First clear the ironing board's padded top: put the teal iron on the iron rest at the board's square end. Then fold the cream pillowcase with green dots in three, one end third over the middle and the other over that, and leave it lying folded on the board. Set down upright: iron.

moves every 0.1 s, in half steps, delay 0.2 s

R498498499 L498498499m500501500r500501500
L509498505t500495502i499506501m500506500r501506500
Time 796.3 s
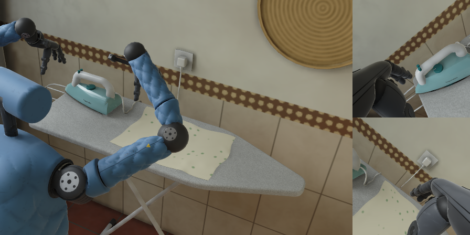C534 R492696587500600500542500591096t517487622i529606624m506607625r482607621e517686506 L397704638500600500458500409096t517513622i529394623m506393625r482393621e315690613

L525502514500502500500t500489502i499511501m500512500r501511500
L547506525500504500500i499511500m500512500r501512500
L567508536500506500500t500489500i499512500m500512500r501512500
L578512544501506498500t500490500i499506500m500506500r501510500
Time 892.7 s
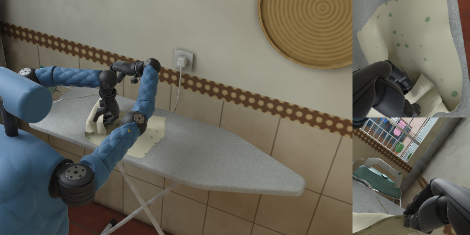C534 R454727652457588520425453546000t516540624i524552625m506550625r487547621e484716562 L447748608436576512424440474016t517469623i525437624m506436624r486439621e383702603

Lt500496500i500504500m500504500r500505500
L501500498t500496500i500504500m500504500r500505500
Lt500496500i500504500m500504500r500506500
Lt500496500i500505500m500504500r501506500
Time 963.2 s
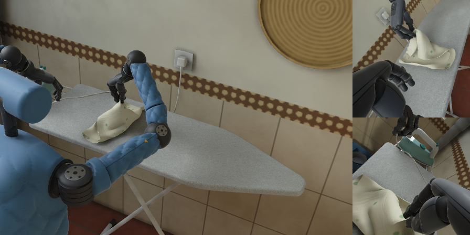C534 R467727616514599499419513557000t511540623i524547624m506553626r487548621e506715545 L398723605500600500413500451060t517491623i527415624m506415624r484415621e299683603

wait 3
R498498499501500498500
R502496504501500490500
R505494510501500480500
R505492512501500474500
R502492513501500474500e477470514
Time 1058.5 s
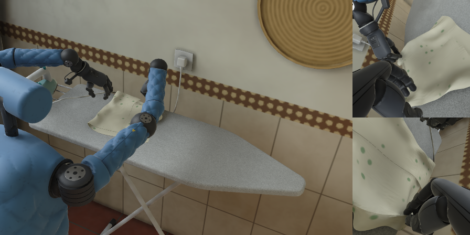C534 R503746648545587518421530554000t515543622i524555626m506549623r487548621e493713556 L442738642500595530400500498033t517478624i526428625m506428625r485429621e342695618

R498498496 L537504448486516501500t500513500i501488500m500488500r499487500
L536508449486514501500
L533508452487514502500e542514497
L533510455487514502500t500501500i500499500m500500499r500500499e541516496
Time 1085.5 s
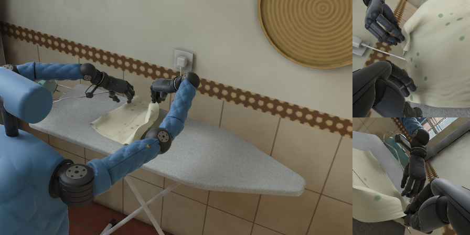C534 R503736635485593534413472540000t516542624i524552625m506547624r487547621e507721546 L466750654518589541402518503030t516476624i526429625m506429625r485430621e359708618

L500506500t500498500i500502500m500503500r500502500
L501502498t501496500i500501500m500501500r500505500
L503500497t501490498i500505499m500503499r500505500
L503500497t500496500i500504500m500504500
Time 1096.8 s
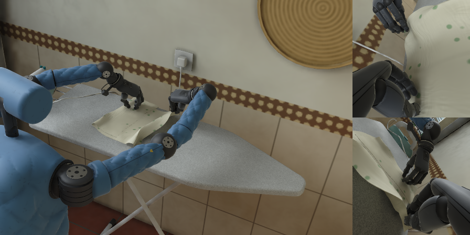C534 R524743628493593536415476547000t516542624i524552625m506547624r487547621e511722541 L477754649503597525400505495014t517468623i525439624m506437624r486437621e381713608

Li500494502
R497498497
hold
Lt500502500i501494502
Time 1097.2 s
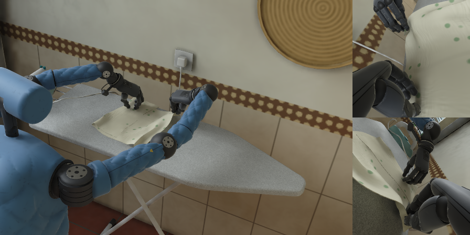C534 R525743628493593536415476547000t516542624i524552625m506547624r487547621e511722540 L477754649503597524400504495015t517469624i525439624m506437624r486436621e381713608

Li501493502
hold
L496508499
Li501492502
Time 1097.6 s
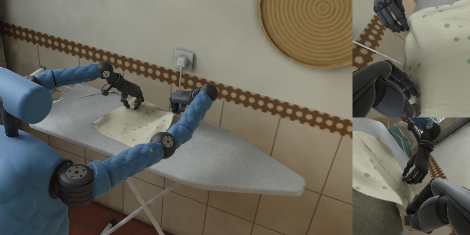C534 R525743628493593536415476547000t516542624i524552625m506547624r487547621e511721541 L477754649503597524400504495016t517470624i525439624m506437624r486436621e381713608

Lt500499500
hold
R495496496 L496504499t500502500i501488501m500497500r500497500
R494494498 L496496499i501487501
R491490498 L493484496t500503500i501487501m500497500r500497500
R487484497500498500500 L486466488
R484480497500494500500 L479456479t500502500i500502500m500498500r500498500
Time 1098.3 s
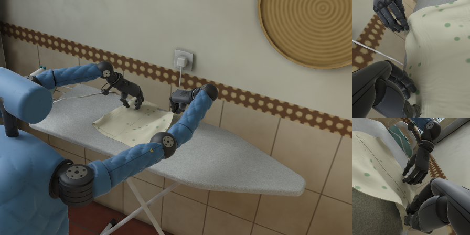C534 R525743628493593536415476547000t516542624i524552625m506547624r487547621e511721541 L477753650502597524400504495024t517472624i526429625m506435624r486434621e381713608

R480478496498492499500 L474454469i499506499
R477480496497490497500 L470462461t500502500m500498500r500498500
R474482496498490499500 L472470447497500500500e463470513
R469482497498490499500 L474478432494502500500t500502500m500498500e465472510
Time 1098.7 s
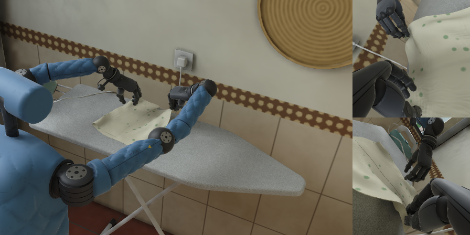C534 R522739628492593535413476543000t516542624i524552625m506547624r487547621e509718543 L473745645502597525400504495027t517474624i526429625m506432624r486432621e375708610

R466484497500488497500 L475482418492504503500r500499500e469476505
R460484497500486497500 L478484412490504502500
R457486498498486499500 L482486416490504502500
R456490499498488499500 L490488423492504503500
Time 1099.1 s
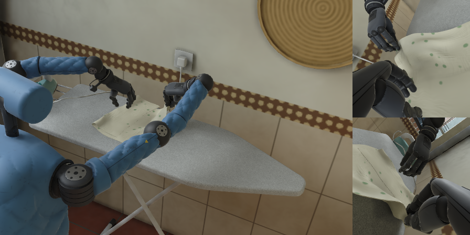C534 R517736629490594534409478535000t516542623i524552625m506547624r487547621e505714546 L467741630502598521400502497029t516476624i526431625m506430624r485430621e366700613

R456494499498490499500 L506492429492504503500
R457498498498490499500 L522494432492504503500
R457498498498490499500e493502505 L535494432493502502500e544494477
R456496499498492499500e495500503 L543494437494502500500e550496472
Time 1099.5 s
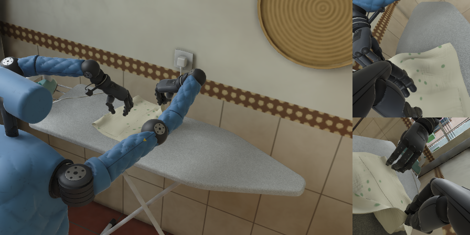C534 R508734630488594531406479527000t516542623i524551625m506547624r487547621e503714548 L467739613500599515400500500029t516476624i526431625m506430624r485430621e365697612

R462494499500496500500 L547494445e557504470
R466498500500496500500 L548498457497502500500e555512470
R472500502 L545500470e549512471
R475500502 L540500479e546512471
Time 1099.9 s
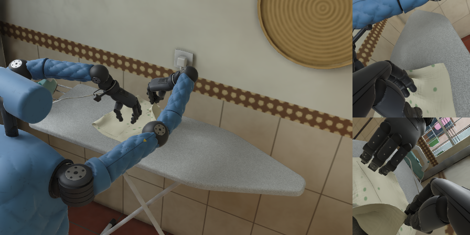C534 R500734630488595530405480522000t516542623i524551625m506547624r487547621e504715548 L477738600499599511400499501029t516476624i526431625m506430624r485430621e375695606

R480500499 L536500483e540510471
R484498497 L526502485e531512479
L512502492
hold
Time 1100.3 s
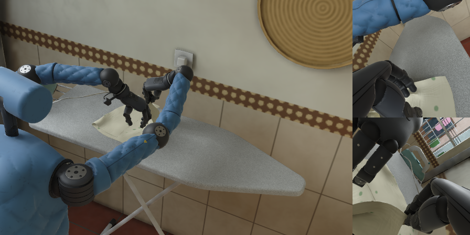C534 R496734631487595530404480521000t516542623i524551625m506547624r487547621e504717548 L486739595499599511400499501029t516476624i526431625m506430624r485430621e385697599

hold
R495496496
hold
hold
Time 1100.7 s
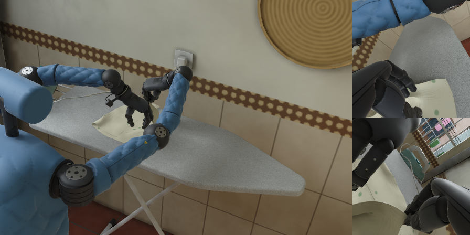C534 R496734631487595530404480522000t516542623i524551625m506547624r487547621e504718548 L487739595499599511400499501029t516476624i526431625m506430624r485430621e386697598

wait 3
R490498502506498502500 L494496498501500498500
R482498508512494505500 L491496498504500498500
R481498510515494505500 L489496498
R481498510516494506500 L489496498503500500500
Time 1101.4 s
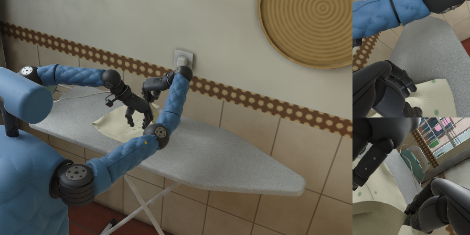C534 R495734632486594532404479521000t516542623i524551625m506547624r487547621e505718548 L487739595500599511400499501029t516476624i526431625m506430624r485430621e386697598

R482498511516494506500 L490494497506500500500
R482498511515492505500 L491496495506500500500
R480498511515492505500 L490496497504500498500
R481498510515494505500 L489494498504500498500
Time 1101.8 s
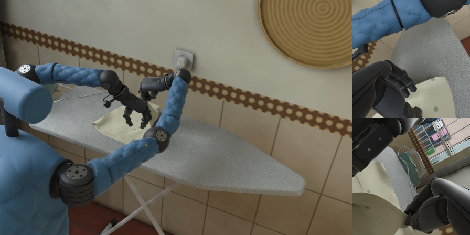C534 R492735635481589541405473513000t516542623i524551625m506547624r487547621e505722548 L485739595500599515400500501029t516476624i526431625m506430624r485430621e384696599

R488498505510496503500
hold
hold
hold
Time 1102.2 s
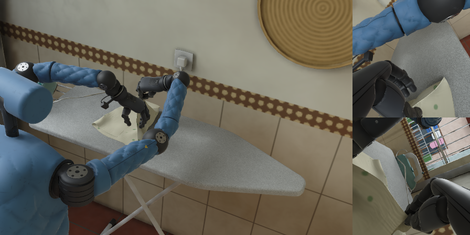C534 R489734638476584549405469506000t516543623i524551625m506547625r487547621e504724549 L484738595501598517400501501029t516476624i526431625m506430624r485430621e383694600

hold
L498498499
hold
hold
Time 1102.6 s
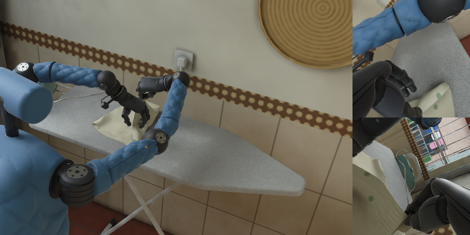C534 R489734638476584549405469506000t516543623i524551625m506547625r487547621e504724549 L484739595501599517400500501029t516476624i526431625m506430624r485430621e383694600

hold
hold
hold
hold
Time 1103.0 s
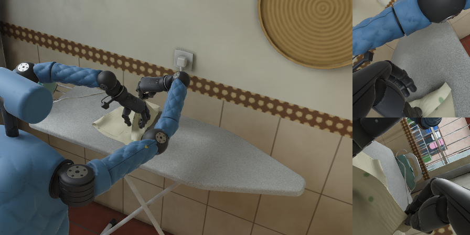C534 R489734638476584549405469506000t516543623i524551625m506547625r487547621e504724549 L484739595501599517400500501029t516476624i526431625m506430624r485430621e383694600

hold
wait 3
L488500505505500488500t500501500i500499500m500499500r500499500e477508520
L477500509510500477500t500503500i500497500m500497500r500497500e451514542
L474502509511498472500i500497500e448514542
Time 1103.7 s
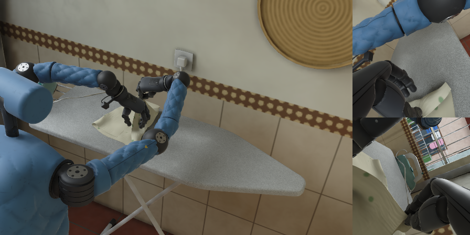C534 R489734638476584549405469506000t516543623i524551625m506547625r487547621e504724549 L484739595502598518400501501029t516476624i526431625m506430624r485430621e383694600

L479504506511498472500e457510532
L483506504510500477500i500499500e459508526
L485506503507500480500
L487510502507500482500
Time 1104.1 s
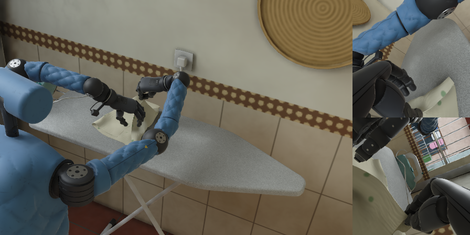C534 R489734638476584549405469506000t516543623i524551625m506547625r487547621e504724549 L481740597521594525402522501035t516479624i526428625m506427624r485427621e373696608

L492510503506500484500
L495512503503500487500
L497516500503500490500
L498518499505500491500
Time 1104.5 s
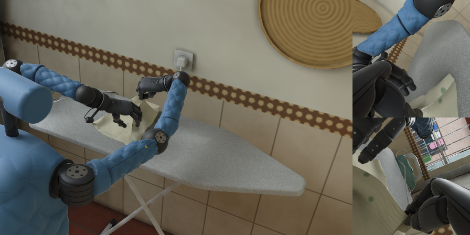C534 R489734638476584549405469506000t516543623i524551625m506547625r487547621e504724549 L479742598533590529406534503035t516479624i526427625m506427624r485427621e367699612

L501522498505500491500
L504528498502500494500e506530505
L505528497501500496500e507528504
L503516497e507518501
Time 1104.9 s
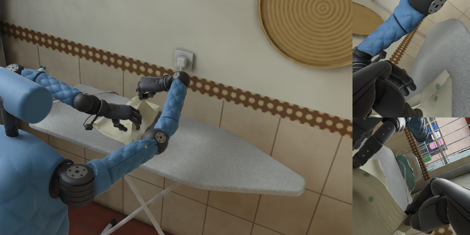C534 R489734638476584549405469506000t516543623i524551625m506547625r487547621e504724549 L480747599539586532409540504035t516479624i526427625m506427624r485427621e367705614

hold
L497496497
hold
hold
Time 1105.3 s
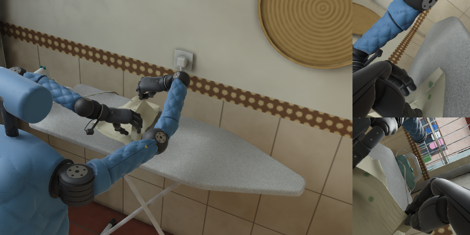C534 R489734638476584549405469506000t516543623i524551625m506547625r487547621e504724548 L481750598540586532409541504035t516479624i526427625m506427624r485427621e368708614

L510498501t500499500i500502500m500502500r500502500
L521498503t501495499i500503500m500501500
L523500501t500499500i500501500m500501500
L518498500t501494499i500503499m500501500r500503500
L513494500t500500501i500502500m500502500
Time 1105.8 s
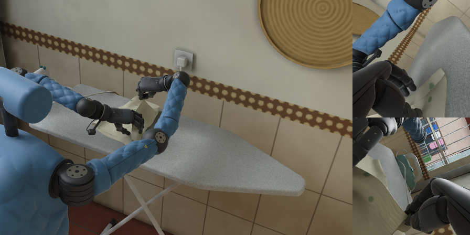C534 R489734638476584549405469506000t516543623i524551625m506547625r487547621e504724548 L483751599540586532409541504032t517477623i526429625m506429624r485429621e370709613

L507494501t500496500i500502500m500501500r500505500
L500494500t501488497i499507499m500504499r500504500
L494494500t500497500i500503500m500504500r500504500
L493494499t500499501i500503501m500504501r500503500
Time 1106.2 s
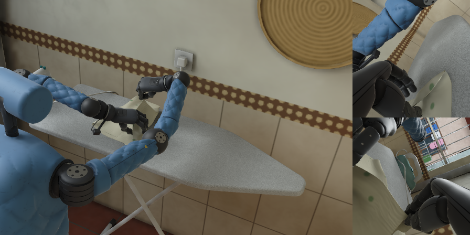C534 R489734638476584549405469506000t516543623i524551625m506547625r487547621e504724548 L487751599540586532409541504027t517475624i526431624m506430624r486432621e373709612

L491494498t499501502i500502501m500504501r500504500
L491496498t500498500i500504500m500505500
L490496499t500497499m500502499r500505500
L491496498t501488497i499508498m500504499r500505500
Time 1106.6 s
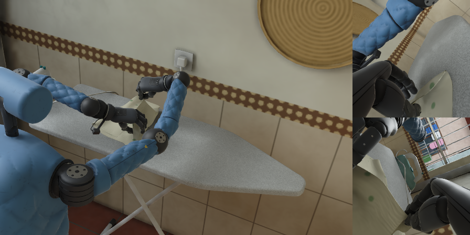C534 R489734638476584549405469506000t516543623i524551625m506547625r487547621e504724548 L486750599540586532409541504018t517470624i525436625m506435625r486437621e372709612

L493494499t500497500i500505500m500505500r500505500
L493494499t500499501r501506500
L492496501t499501502i500503501m500504501r501506500
Lt500498501i500504500m500505500r501506500
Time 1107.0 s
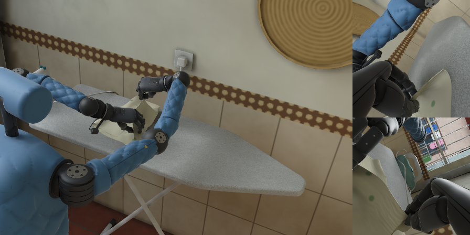C534 R489734638476584549405469506000t516543623i524551625m506547625r487547621e504724548 L485750599540586532409541504004t517462622i524443624m506440624r487443621e371708613

L496498499t500495500i499506500m500505500r501506499
Lt500494500i499506500m500506500
Lt500493500i499507499m500506500
Lt500496499m500506499
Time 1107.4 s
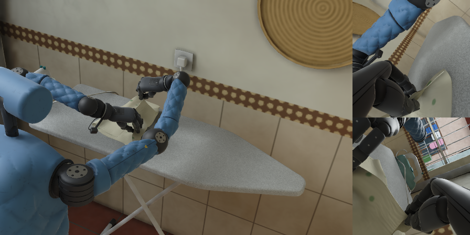C534 R489734638476584549405469506000t516543623i524551625m506547625r487547621e504724548 L484749599540586532409541504000t517463624i524446625m506446625r487450621e370708613

Lt501483494i499510496m500506497
Lt503471489i499516493m500509495
Lt504464484i498520491m500511494
hold
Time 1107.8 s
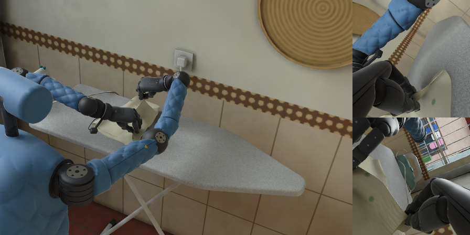C534 R489734638476584549405469506000t516543623i524551625m506547625r487547621e504724548 L484750599540586532409541504000t517464625i524449625m506448626r487453621e370708613

hold
hold
L497496497e501494498
Le502470491
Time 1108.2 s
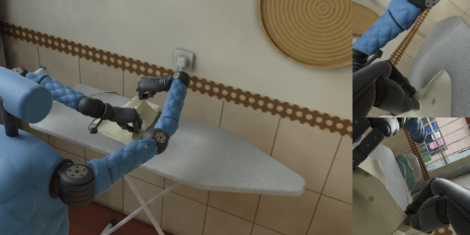C534 R489734638476584549405469506000t516543623i524551625m506547625r487547621e504724548 L484750599540586532409541504000t516462625i524449625m506447626r487453621e370708613

Le505456485
Le506450481
Le510450477
Le510454477
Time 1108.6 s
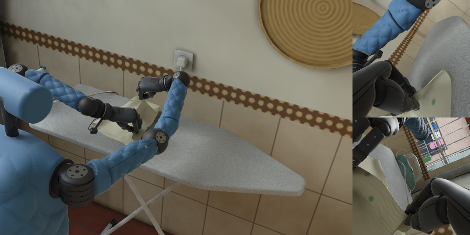C534 R489734638476584549405469506000t516543623i524551625m506547625r487547621e504724549 L484749599540586532409541504000t516462625i524449625m506447626r487453621e370702611

hold
hold
hold
hold
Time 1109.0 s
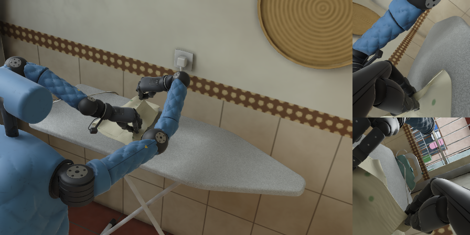C534 R489734638476584549405469506000t516543623i524551625m506547625r487547621e504724549 L484749599540586532409541504000t516462625i524449625m506447626r487453621e371693607

R497496497498502499500
R503496503497506497500 L495488503498502506500
R511494509498510496500 L493476508495502509500
R515492510498512496500 L491468511494502510500
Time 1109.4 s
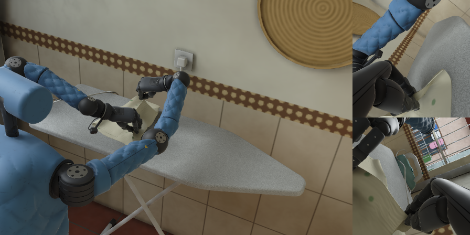C534 R489734638476584548405469506000t516543623i524551625m506547625r487547621e504724549 L484749599540586532409541504000t516462625i524449625m506447626r487453621e371693607

R513492509495514496500 L490470512494502510500
R511494509495514496500 L491470513494502510500e497474485
R509492511497514495500 L491472513492502512500e493490496
R506492511497514495500 L488470516492502512500e493502505
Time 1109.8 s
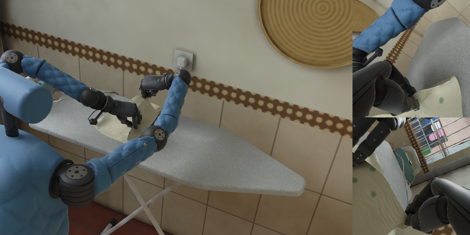C534 R493734641482586548405472515000t516543623i524551625m506547625r487547621e503721549 L483744601534590528406534504000t516462625i524449625m506447626r487452621e371684602

R505492510497514495500 L487466515492502512500
R505492507497514497500 L487466515491502513500
R505490507497514497500 L484468515491502513500
R503492505497512495500 L483476517494502510500
